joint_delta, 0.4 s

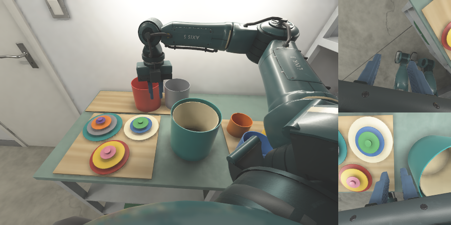R joints 108 51 -101 98 -79 91 -107, 475 -252 232, 0 0 -100, -44 -90 0, 23. L joints 107 58 -88 108 -76 103 -129, 418 268 281, 0 0 -100, 0 -100 0, 50. Torso joints 372. Base. Head -35 42. Camera 98 -48 527, 61 -43 -67, -57 -82 0

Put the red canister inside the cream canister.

R486483495422492496529506 B500500500
